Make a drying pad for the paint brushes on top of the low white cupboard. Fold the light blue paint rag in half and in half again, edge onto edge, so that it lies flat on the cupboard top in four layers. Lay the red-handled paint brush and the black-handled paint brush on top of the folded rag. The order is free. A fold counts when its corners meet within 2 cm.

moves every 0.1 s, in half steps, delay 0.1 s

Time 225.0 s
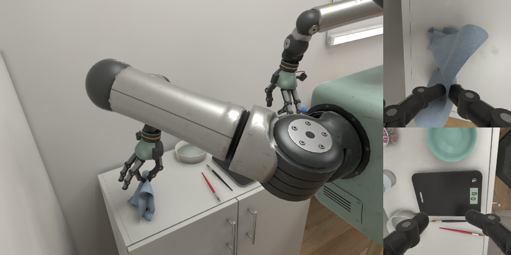C529 R571613487481598506546514412039t500471645i523603629m500528646r477602629e657522472 L456647433479597489585524546000t500509644i523423645m500491646r477422645e461544377

hold
hold
hold
hold
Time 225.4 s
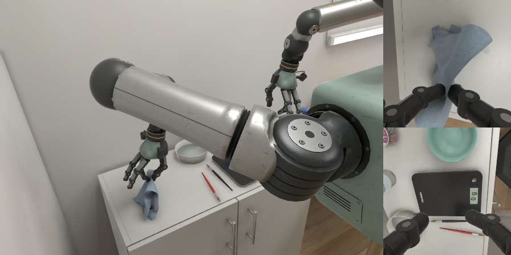C529 R571613487481598506546514412039t500471645i523603629m500528646r477602629e657522472 L458647435479597489585524546000t500509644i523423645m500491646r477422645e462544379

hold
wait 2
L499496497
hold
L501498498
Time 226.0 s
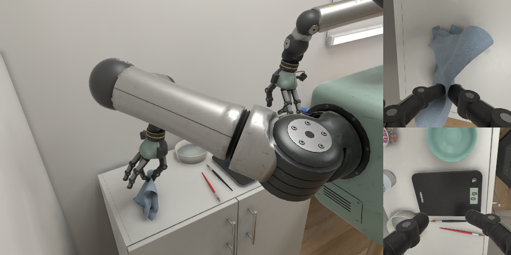C529 R571613487481598506546514412039t500470645i523603629m500528646r477602629e657522472 L458647435479597489585524546000t500509644i523423645m500491646r477422645e462544378

hold
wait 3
L513502506500498500500
L528508512500496500500
L540514519503494499500
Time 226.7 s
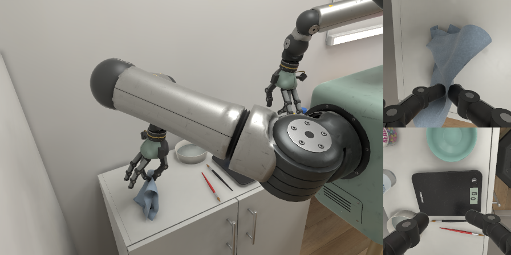C529 R571613487481598506546514412039t500471645i523603629m500528646r477602629e657522472 L459648436479597489585524547000t500509644i523423645m500491646r477422645e462544379

L545518522504492498500
L545522522505492496500
L544528520506492494500
L541532518506492494500
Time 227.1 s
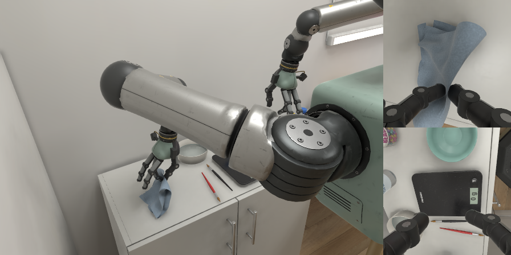C529 R571613487481598506546514412039t500471645i523603629m500528646r477602629e657522472 L468652441482598490583521552000t500509644i523423645m500491646r477422645e465547385

L538536518505494491500
L535538519505498491500
L533540515505500491500e509524520
L526540511504502493500
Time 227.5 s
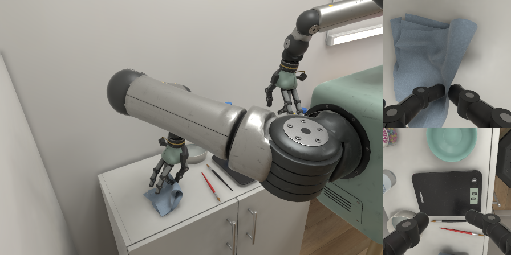C529 R571613487481598506546514412039t500471645i523603629m500528646r477602629e657522472 L477661445488599493582514556000t500509644i523423645m500491646r477422645e466553389

L518534509504502493500
L516528505503502495500
L511520504504502498500
L506510501
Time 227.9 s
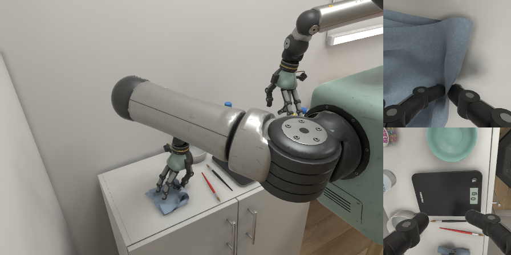C529 R571613487481598506546514412039t500471645i523603629m500528646r477602629e657522471 L481668447492600495583509555000t500509644i523423645m500491646r477422645e467557391

hold
L501498498
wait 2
L503498499496498507500
L504498500492496514500
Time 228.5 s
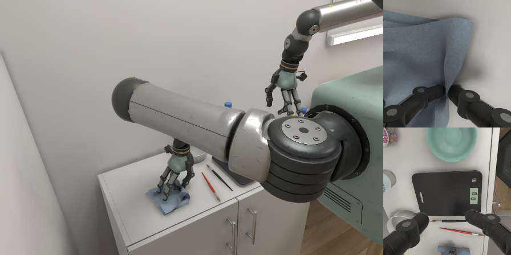C529 R571613487481598506546514412039t500471645i523603629m500528646r477602629e657522471 L481669448492600496583509555000t500509644i523423645m500491646r477422645e467558391

L508498502490496520500
L509498501490496524500
L507498500489494526500
L507498500487494525500
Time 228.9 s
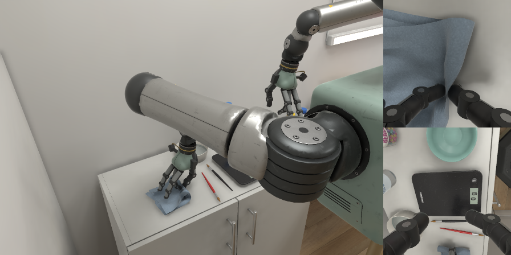C529 R571613487481598506546514412039t500470645i523603629m500528646r477602629e657522471 L482669448479597489579524556000t500509644i523423645m500491646r477422645e474558400

L509500501488494523500e564502557
Re494494499 L509502501489494526500e573498561
L506500501489494526500e578498556
L506498501490494524500e575508550
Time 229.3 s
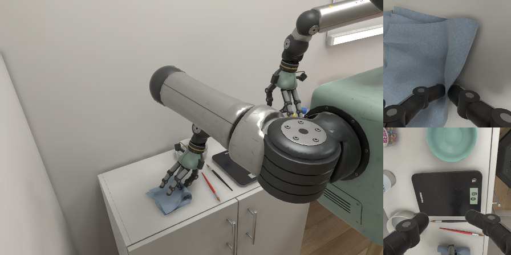C529 R571613487481598506546514412039t500471645i523603629m500528646r477602629e657522471 L483669448462590480570543557000t500509644i523423645m500491646r477422645e487558411

L504500500492496521500
L505500499495496516500
L502502497497498510500
hold
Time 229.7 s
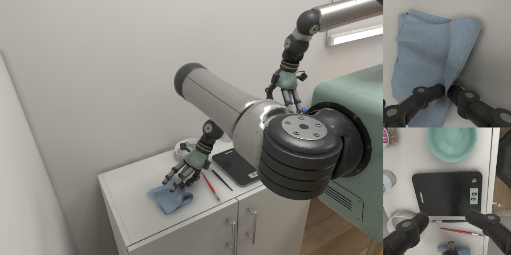C529 R571613487481598506546514412039t500471645i523603629m500528646r477602629e657521471 L484669449449582473561556556000t500509644i523423645m500491646r477422645e499561419

hold
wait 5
Lt500495498i500497499m500510496r500498499
Lt500505500i500488494m500498499r500488494
L503498499501500498500t500516501i500483490m500486501r500484491
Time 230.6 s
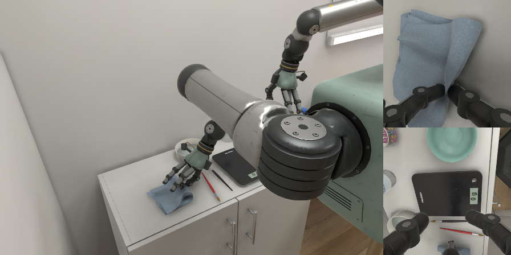C529 R571613487481598506546514412039t500471645i523603629m500528646r477602629e657521471 L484669449448581472560558556000t500509644i523422645m500491646r477422645e500561420

L506496501502500497500t500520501i500479485m500481501r500481488
L509494501504500493500m500483501r500485489
L509492501505500491500m500491500r500491493
L510490503506502487500t500506500i500496497r500495496
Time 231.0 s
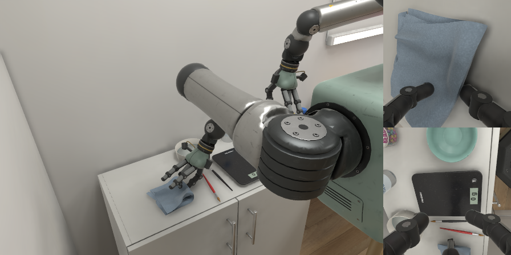C529 R571613487481598506546514412039t500470645i523603629m500528646r477602629e657521471 L485668450450583474561555557031t500524645i523401632m500476647r477402633e499560419

L511486504507504481500
L508478502510504480500t500501500
L504470500510504480500
L500462500509506477500e455462462
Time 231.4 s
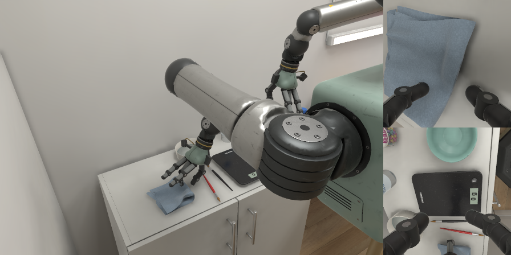C529 R571613487481598506546514412039t500471645i523603629m500528646r477602629e657521471 L487666451460589479568544558040t500530645i523397629m500472646r477397629e492555415

L493456500512508472500e445458448
L471460494512510472500
R499498497 L442468491511510474500
L426482488509510477500
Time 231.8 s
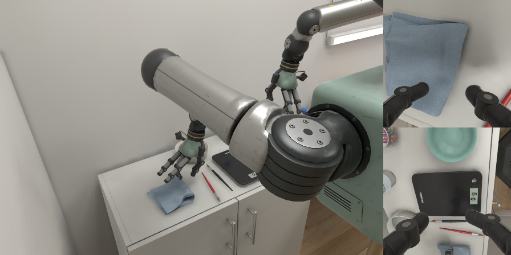C529 R571613487481598506546514412039t500471645i523603629m500528646r477602629e657521471 L485658451476596488578526556040t500530645i523397629m500472646r477397629e480546403

L418488485509508482500e441516432
L415490486508508486500e448528439
L418494485506508487500e459530447
L427494486506506487500e471522459
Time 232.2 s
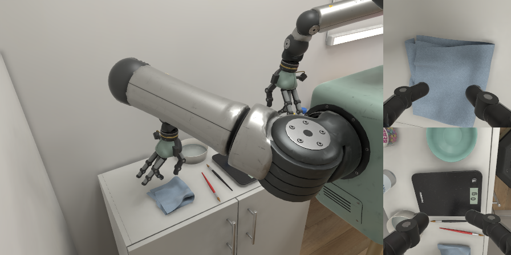C529 R571613487481598506546514412039t500471645i523603629m500528646r477602629e657521471 L469655449490599495585511552040t500530645i523397629m500472646r477397629e466548388

L437494488506506490500
L453494493504506493500
L464494494503504495500
L481496496
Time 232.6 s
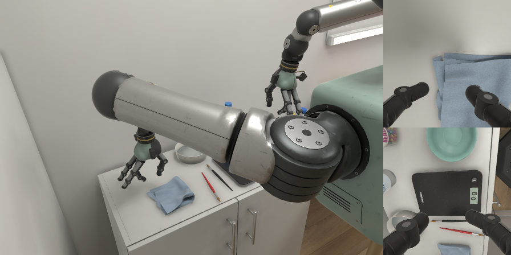C529 R571613487481598506546514412039t500471645i523603629m500528646r477602629e657521471 L455654447499600499588502548040t500530645i523397629m500472646r477397629e461550380

hold
hold
hold
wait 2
L504498500
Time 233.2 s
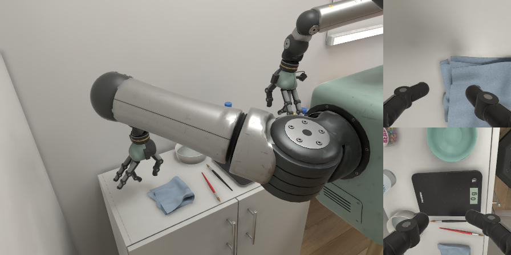C529 R571613487481598506546514412039t500471645i523603629m500528646r477602629e657521471 L452654447500600500588500547040t500530645i523397629m500472646r477397629e461551379

hold
hold
hold
L503504488499500502500
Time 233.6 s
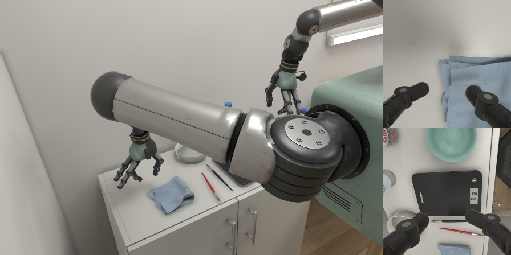C529 R571613487481598506546514412039t500470645i523603629m500528646r477602629e657521471 L452654447500600500588500547040t500530645i523397629m500472646r477397629e461551379

L503512479498500503500
L504522470497500505500
L505528468497500505500
L503532476
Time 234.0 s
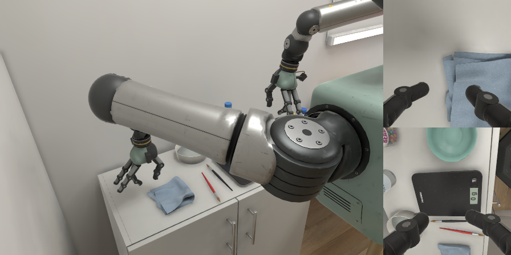C529 R571613487481598506546514412039t500471645i523603629m500528646r477602629e657521471 L453657443497600499588503547040t500530645i523397629m500472646r477397629e460551378

L502534485499500502500
L501532494
L503526499
L502520501
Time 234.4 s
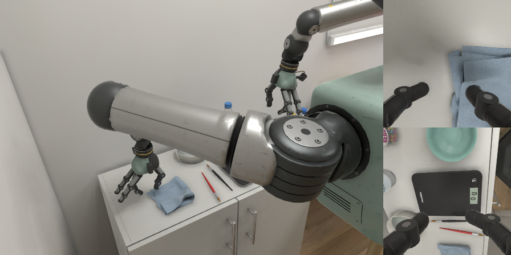C529 R571613487481598506546514412039t500471645i523603629m500528646r477602629e657521471 L453664440496600497588505547040t500530645i523397629m500472646r477397629e459555377

L499518502
L498516503
L496514507
L498510508502500501500
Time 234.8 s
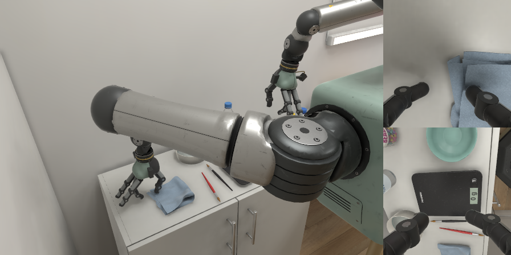C529 R571613487481598506546514412039t500470645i523603629m500528646r477602629e657521471 L453669441496600497588505547040t500530645i523397629m500472646r477397629e460558379

L500508504
hold
L501498498
L501488498
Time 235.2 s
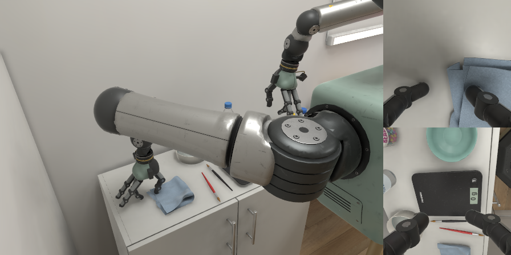C529 R571613487481598506546514412039t500470645i523603629m500528646r477602629e657521471 L452671442496600498588505547040t500529645i523397629m500472646r477397629e460559380

L501476498
L505460496
L511448493
L532448486
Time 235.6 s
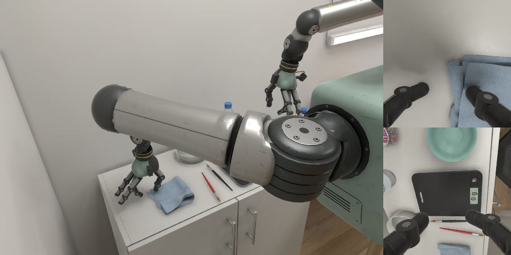C529 R571613487481598506546514412039t500471645i523603629m500528646r477602629e657521471 L452666442496600498588505547040t500530645i523397629m500472646r477397629e460556379

L551456477
L563462473
L567470470
L570484470
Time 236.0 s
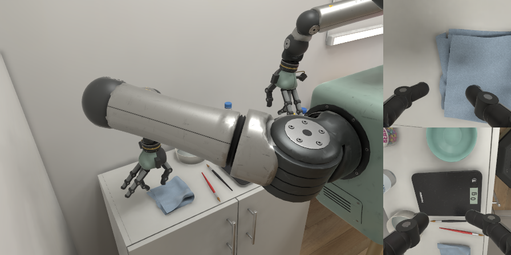C529 R571613487481598506546514412039t500471645i523603629m500528646r477602629e657521471 L462657438495600498588505547040t500530645i523397629m500472646r477397629e458551373

L567502470e502496501
L558516474
L545524480
L526530488
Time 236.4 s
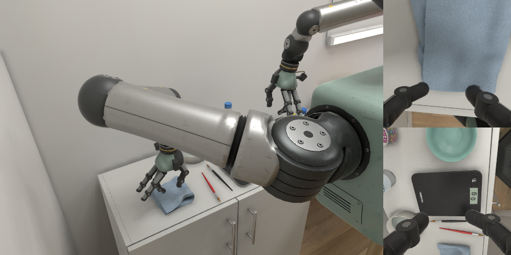C529 R571613487481598506546514412039t500470645i523603629m500528646r477602629e657521471 L475656432495600498588505547040t500530645i523397629m500472646r477397629e458550371

L510530495
L504528498
L504526498
L507526500
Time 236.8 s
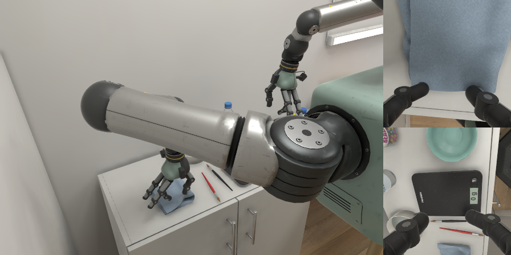C529 R571613487481598506546514412039t500471645i523603629m500528646r477602629e657521471 L479663430495600498588505547040t500530645i523397629m500472646r477397629e458553373

L510522499e501522510
L511520497e500526507
L508518498e500524504
L507512497e501518505
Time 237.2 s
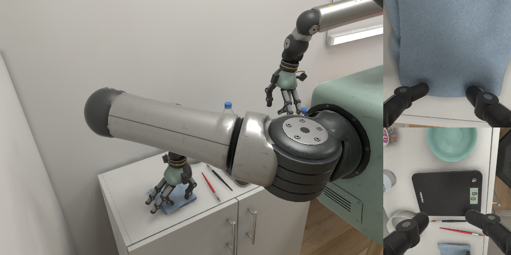C529 R571613487481598506546514412039t500470645i523603629m500528646r477602629e657521471 L480668430495600498588505547040t500530645i523397629m500472646r477397629e458558375

L504506498
hold
L503498499
L501488498
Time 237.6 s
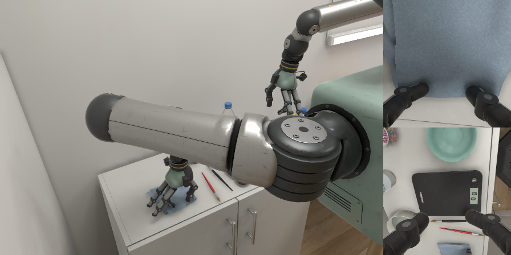C529 R571613487481598506546514412039t500471645i523603629m500528646r477602629e657521471 L481670430495600498588505547040t500530645i523397629m500472646r477397629e458560375

L501474498
L501458498
L499446502
L487442513
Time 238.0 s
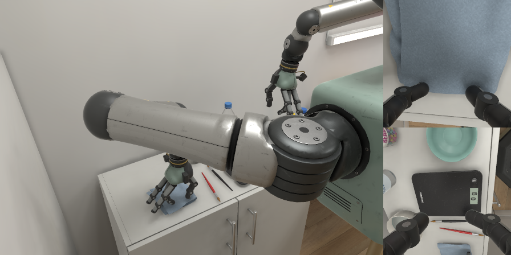C529 R571613487481598506546514412039t500471645i523603629m500528646r477602629e657521471 L481665430495600498588505547040t500530645i523397629m500472646r477397629e457557373

L472446527499498497500e508466507
L461458542500500496500e511470516
L456472546502500497500
L473486530
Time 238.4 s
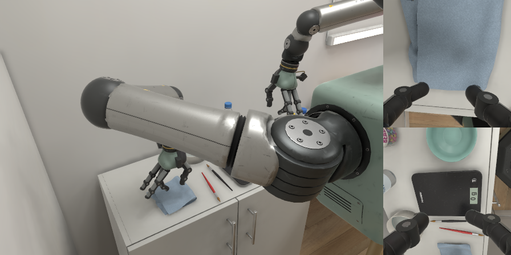C529 R571613487481598506546514412039t500470645i523603629m500528646r477602629e657521471 L476655436497600498588503547040t500530645i523397629m500472646r477397629e458551374

hold
L501498498
hold
L499496502
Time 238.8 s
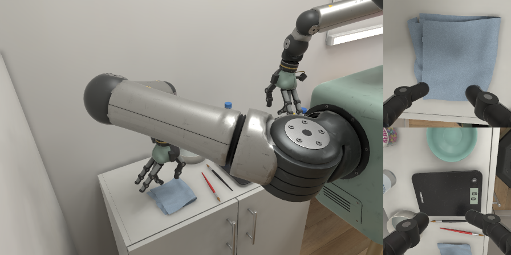C529 R571613487481598506546514412039t500471645i523603629m500528646r477602629e657521471 L472653440498600499588502548040t500530645i523397629m500472646r477397629e459550375

L484490516501500498500
L471486529502500497500
L473486530
L479490523
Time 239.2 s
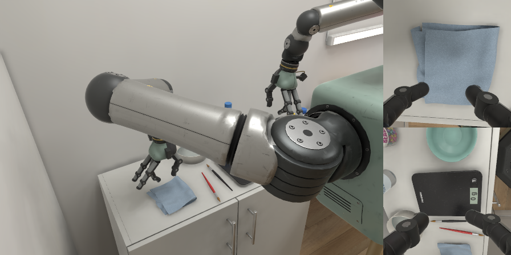C529 R571613487481598506546514412039t500470645i523603629m500528646r477602629e657521471 L468651443499600500588501548040t500530645i523397629m500472646r477397629e460550376

L488492512
hold
hold
hold
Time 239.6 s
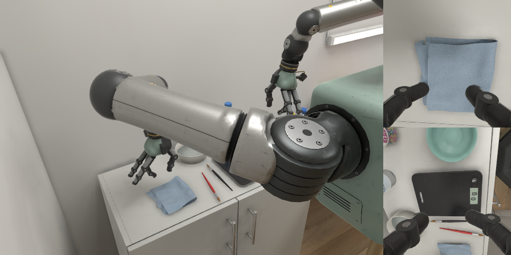C529 R571613487481598506546514412039t500470645i523603629m500528646r477602629e657521471 L465650447500600500588500548040t500530645i523397629m500472646r477397629e461549379

hold
Lt500507502m500493502
Lt500522505m500478504
Lt500537503m500464502
Lt500536499m500462498
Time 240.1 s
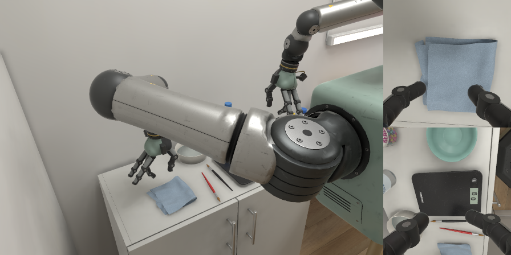C529 R571613487481598506546514412039t500471645i523603629m500528646r477602629e657521471 L465650447499600500588501548054t500536647i523397629m500465649r477397629e461549379

Lt500530495m500473496
Lt500516496
Lt500509497
hold
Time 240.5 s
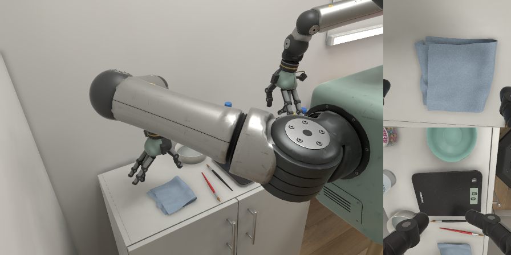C529 R571613487481598506546514412039t500470645i523603629m500528646r477602629e657521471 L465650447499600500588501548126t500572646i523397629m500427647r477397629e461549379

L505498499501502498500t500500499m500501500
L527498505501504498500t500496500m500505500
L554498511500506500500t500493500m500509500
L581498521499510502500t500490500m500510500
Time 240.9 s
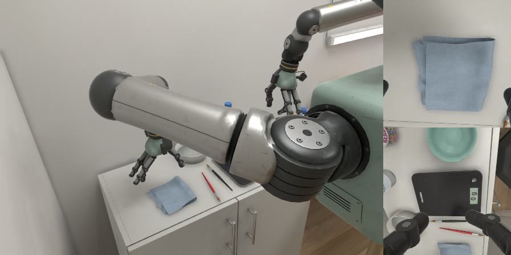C529 R571613487481598506546514412039t500471645i523603629m500528646r477602629e657521471 L468650447500600500588500547126t500573645i523397629m500428647r477397629e461550379

L598500524500512500500t500490499m500510499
L604502525500512500500t500491499m500510499
L602506524500512500500t500493500m500511500e535498554
L593508523500512500500t500494500m500511500
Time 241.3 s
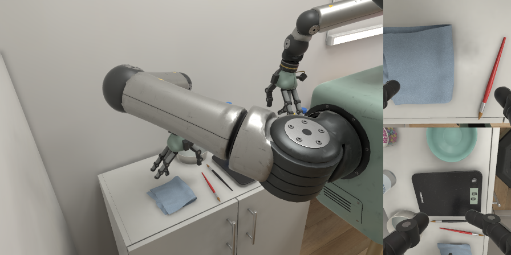C529 R571613487481598506546514412039t500470645i523603629m500528646r477602629e657521471 L487650452500600500592500539103t500562645i523397629m500441647r477397629e466550388

L580506518500510500500t500494500m500511500
L562506514501508498500t500493500m500511496
L543504510501506498500t500492499m500512491
L524502503t500491499m500511487
